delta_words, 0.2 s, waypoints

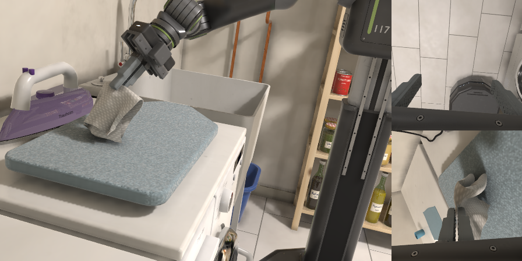R -130 180 720, -52 70 -50, 50 72 49, 4. L 608 252 383, 0 100 0, -96 0 28, 110. Camera 334, 4 33 94, 99 -11 0

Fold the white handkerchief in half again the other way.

R right 22 down 6 away 25 open 2 L right 0 tipaway 0
